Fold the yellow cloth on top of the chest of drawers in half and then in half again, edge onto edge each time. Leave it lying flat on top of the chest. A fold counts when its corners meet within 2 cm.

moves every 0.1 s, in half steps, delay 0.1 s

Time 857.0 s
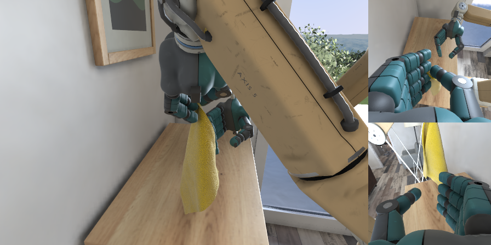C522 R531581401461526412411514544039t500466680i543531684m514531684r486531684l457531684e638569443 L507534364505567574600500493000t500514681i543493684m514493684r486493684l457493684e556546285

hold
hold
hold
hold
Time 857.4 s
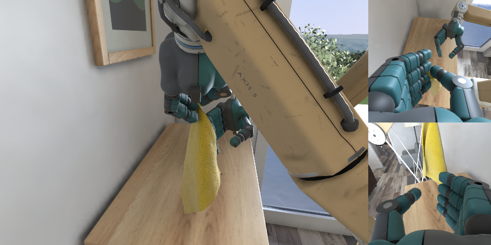C522 R531581401461526412411514544039t500466680i543531684m514531684r486531684l457531684e638569443 L507534364505567574600500493000t500514681i543493684m514493684r486493684l457493684e556546285

hold
hold
hold
hold
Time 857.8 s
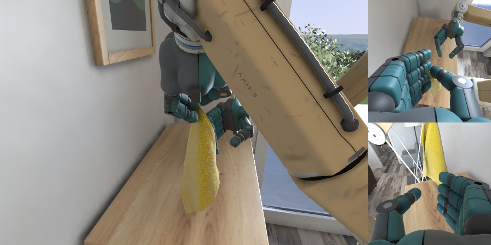C522 R531581401461526412411514544039t500466680i543531684m514531684r486531684l457531684e638569443 L507534364505567574600500493000t500514681i543493684m514493684r486493684l457493684e556546285

hold
hold
hold
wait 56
R502500489500502500500t500501500
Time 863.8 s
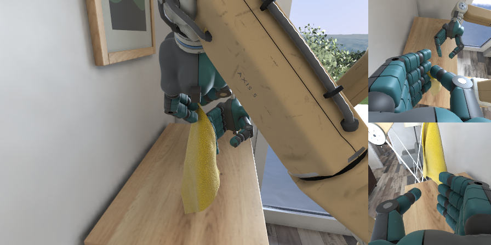C522 R531581401461526412411514544039t500466680i543531684m514531684r486531684l457531684e638569443 L507534364505567574600500493000t500514681i543493684m514493684r486493684l457493684e556546285

R502504477502504498500t500504499i500498500m500498500r500498500l500498500
R501508461503506495500t500501500i500499500m500499500r500499500l500499500
R499508449505508493500t500504499i500498500m500498500r500498500l500498500
R498506440505512493500t500501500i500499500m500499500r500499500l500499500
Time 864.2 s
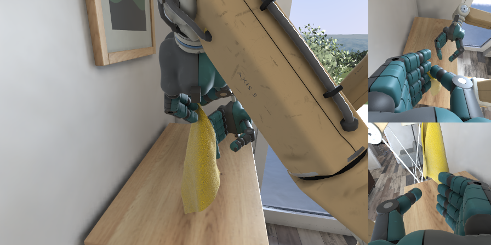C522 R531582396458529414413515547036t500468680i543530683m514530683r486530683l457530683e640571439 L507534364505567574600500493000t500514681i543493684m514493684r486493684l457493684e556546285

R496502440505516493500t500503500i500499500m500499500r500499500l500499500
R494494442503522493500t500501500i500498500m500498500r500498500l500498500
R491488449501524494500t500501500i500499500m500499500r500499500l500499500
R492484463499520496500t500504499i500498499m500498499r500498499l500498499
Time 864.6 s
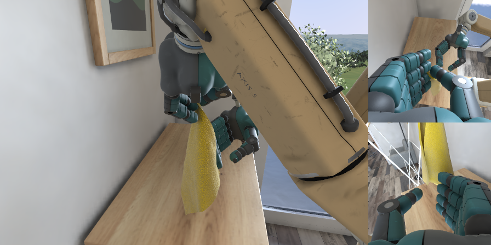C522 R529583383449533421421518559033t500469680i543528683m514528683r486528683l457528683e643577426 L507534364506567574600500493000t500514681i543493684m514493684r486493684l457493684e556546285

R494484479500514498500t500501500i500499500m500499500r500499500l500499500
R498490490500508500500t500503500i500499500m500499500r500499500l500499500
Rt500505499i500498500m500498500r500498500l500498500
Rt500500501i500501500m500501500r500501500l500501500
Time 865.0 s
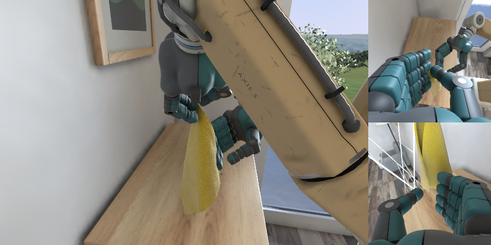C522 R528581379442534426428520566030t500471680i543527683m514527683r486527683l457527683e645579416 L507534363505567574600500493000t500514681i543493684m514493684r486493684l457493684e556546285

Ri500500501m500500501r500500501l500500501
hold
Ri500499500m500499500r500499500l500499500
R504496499t500499500
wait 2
R502498500
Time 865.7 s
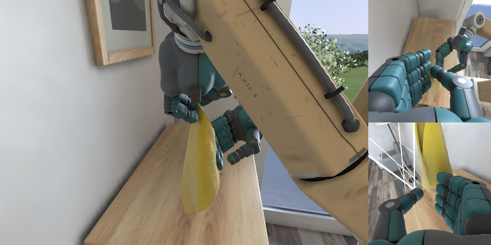C522 R528581379442534426427520566029t500471680i543526683m514526683r486526683l457526683e645579416 L507534364505567574600500493000t500514681i543493684m514493684r486493684l457493684e556546285

hold
hold
R498500490t500501500i500499500m500499500r500499500l500499500
R495504481t500502500i500498500m500498500r500498500l500498500
R492506475t500503499i500499500m500499500r500499500l500499500
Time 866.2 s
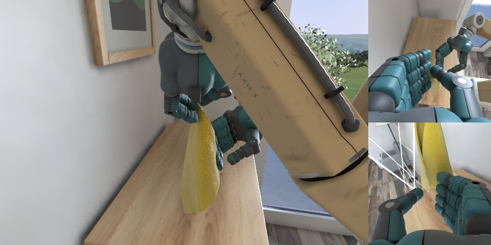C522 R527581379442534426427519566029t500471680i543526683m514526683r486526683l457526683e645580415 L507534364505567574600500493000t500514681i543493684m514493684r486493684l457493684e556546285

R491504473t500502500i500498500m500498500r500498500l500498500
R491504473t500502500i500499500m500499500r500499500l500499500
R494504475t500505499i500498500m500498500r500498500l500498500
R494504475t500501500i500500501m500500501r500500501l500500501
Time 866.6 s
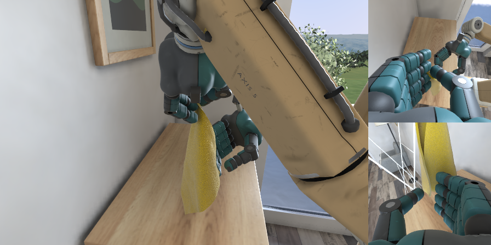C522 R525583373442534426427520566025t500473680i543524683m514524683r486524683l457524683e642580409 L507534363505567574600500493000t500514681i543493684m514493684r486493684l457493684e556546285

R494504475t500503499i500499500m500499500r500499500l500499500
R494504479t500501500i500498500m500498500r500498500l500498500
R493504481i500499500m500499500r500499500l500499500
R495500485t500503499i500498499m500498499r500498499l500498499
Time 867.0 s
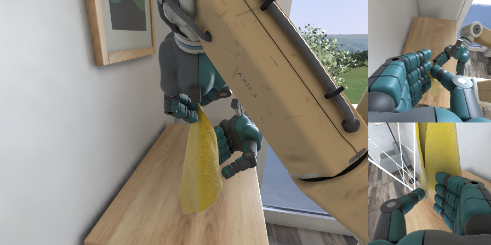C522 R523585368442534426427520566022t500475680i543523684m514523684r486523684l457523684e641580402 L507534363505567574600500493000t500514681i543493684m514493684r486493684l457493684e556546285

R498500488t500503501i500495500m500495500r500495500l500495500
R501498494t500503501
Rt500503501i500496500m500496500r500496500l500496500
R502496500t500502500i500499500m500499500r500499500l500499500
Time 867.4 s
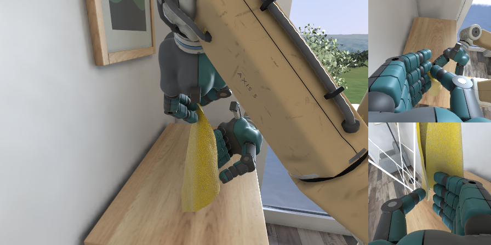C522 R522585366442534426427520566015t500477680i543519683m514519683r486519683l457519683e640580399 L507534363505567574600500493000t500514681i543493684m514493684r486493684l457493684e556546285

Rt500506498i500498499m500498499r500498499l500498499
Rt500509497i500496499m500496499r500496499l500496499
hold
R502498498
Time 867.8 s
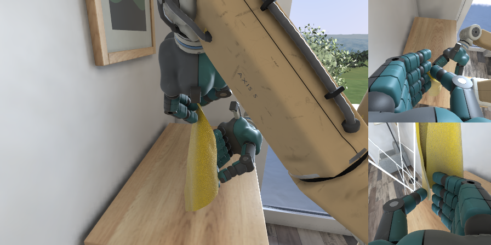C522 R522585366442534426427520566008t500482679i543516683m514516683r486516683l457516683e640580399 L507534363505567574600500493000t500514681i543493684m514493684r486493684l457493684e556546285

Rt500504499i500498500m500498500r500498500l500498500
Rt500503499i500498500m500498500r500498500l500498500
R504496501t500503499
Ri500498500m500498500r500498500l500498500
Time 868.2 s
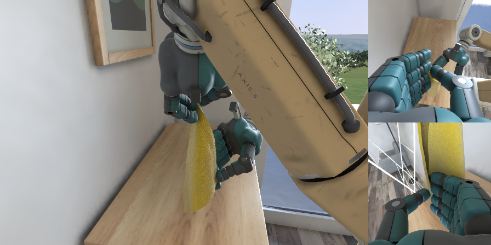C522 R522586365442534426427520566000t500487678i543513683m514513683r486513683l457513683e639580399 L507534363505567574600500493000t500514681i543493684m514493684r486493684l457493684e556546285

hold
Rt500503500
hold
Rt500503499i500498499m500498499r500498499l500498499
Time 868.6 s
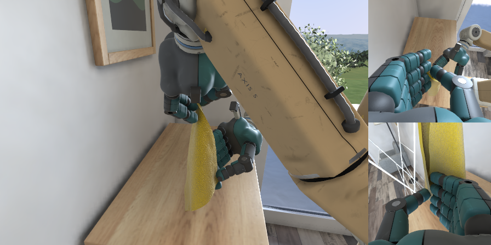C522 R522585365442534426427520566000t500488678i543512683m514512683r486512683l457512683e640580399 L507534363505567574600500493000t500514681i543493684m514493684r486493684l457493684e556546285

Rt500503499
hold
Rt500503499
hold
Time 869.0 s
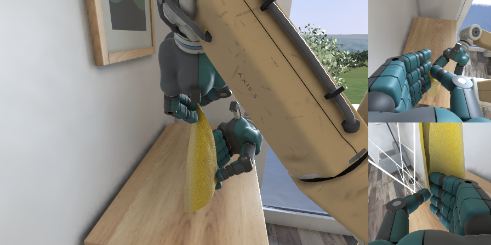C522 R522585365442534426427520566000t500488678i543512683m514512683r486512683l457512683e640580399 L507534363505567574600500493000t500514681i543493684m514493684r486493684l457493684e556546285

hold
hold
hold
hold
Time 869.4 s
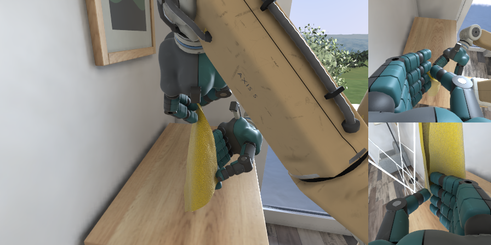C522 R522585365442534426427520566000t500488678i543512682m514512683r486512683l457512682e640580399 L507534363505567574600500493000t500514681i543493684m514493684r486493684l457493684e556546285

hold
hold
hold
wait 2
R505496505504500501500 L502496502499496496500
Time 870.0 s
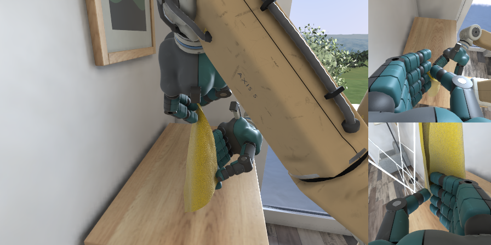C522 R522585365442534426427520566000t500488678i543512682m514512683r486512683l457512682e640580399 L507534363505567574600500493000t500514681i543493684m514493684r486493684l457493684e556546285

R508492511509498503500 L501496504499488492500
R512488520513498506500 L501496506497478484500
R513484530519496507500 L499496506496470474500
R517480542528496507500 L497496505492462467500
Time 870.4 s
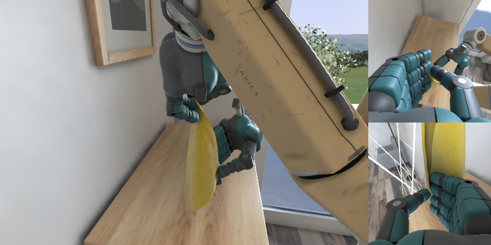C522 R523584369442538428426512566000t500488678i543512682m514512682r486512682l457512682e640580401 L506534364503568573599490505000t500514681i543493684m514493684r486493684l457493684e556546286

R518474546532496509500 L495496505492456463500
R520470545532494509500 L495496505492452463500
R518468544532496509500 L495496505492452463500
R516466544532498509500 L493494505494452463500
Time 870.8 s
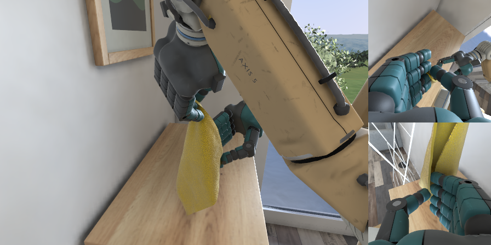C522 R527579379442551436424492564000t500489678i543512682m514512682r486512682l457512682e640580409 L504534365499572569586465538000t500514681i543493684m514493684r486493684l457493684e556545289

R515466542532498509500 L493496505494452465500
R513464540532498507500 L494498503495454468500
R511464539532500507500 L494498503495456470500
R508464537531502505500 L494500503497456470500
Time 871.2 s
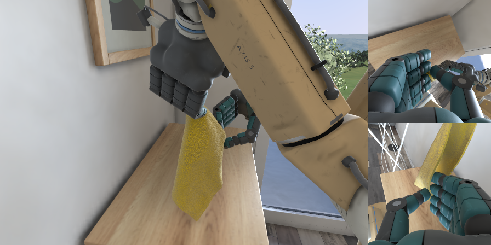C522 R529572389439561449424473559000t500489678i543512682m514512682r486512682l457512682e638578416 L502534367495576565556448565000t500514681i543493684m514493684r486493684l457493684e555543293

R508466535529502505500 L494506503497458470500
R506466533529502505500 L494512503495456472500
R503468530529504503500 L492514503495456472500
R503472530529506503500 L492516503498458474500
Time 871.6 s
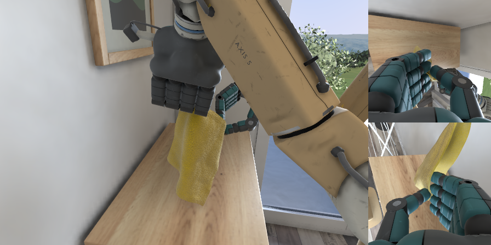C522 R530565397436568464426458553000t500489678i543512682m514512682r486512682l457512682e634577420 L500537368492580560519442579000t500514681i543493684m514493684r486493684l457493684e555542297

R501476530529506501500 L494518503498460476500
R501480528527508501500 L494524503496462478500
R499484527527510501500 L492528503497466482500
R494486523525510502500 L494534503499470484500
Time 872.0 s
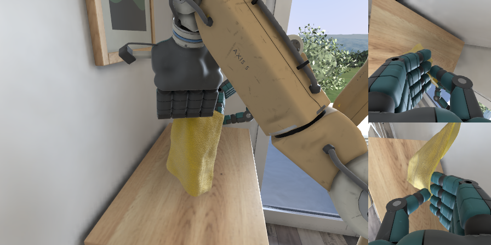C522 R530561405434573482429447547000t500489678i543512682m514512682r486512682l457512682e628576417 L498542369490583555484444581000t500514681i543493684m514493684r486493684l457493684e557543301

R491484520523510502500 L494538501500472486500
R487482517522512500500 L494538501498476488500
R486482515520512501500 L494538503498480488500
R490486512518512499500 L494532503499484492500
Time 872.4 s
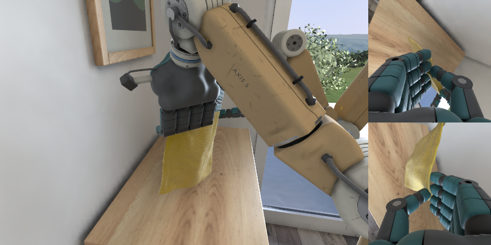C522 R528558410432574499433439543000t500489678i543512682m514512682r486512682l457512682e622575406 L496551370488584552463447576000t500514681i543493684m514493684r486493684l457493684e560546304

R493490509514510500500 L496524501499486494500
R496494503510508498500 L500514500
R500496500506504499500 L500508500500496498500
L502504500
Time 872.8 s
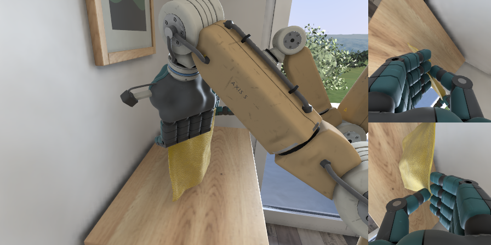C522 R526557412434574510435436541000t500489678i543512682m514512682r486512682l457512682e618574396 L494556371488585551454450573000t500514681i543493684m514493684r486493684l457493684e562548305

hold
hold
hold
hold
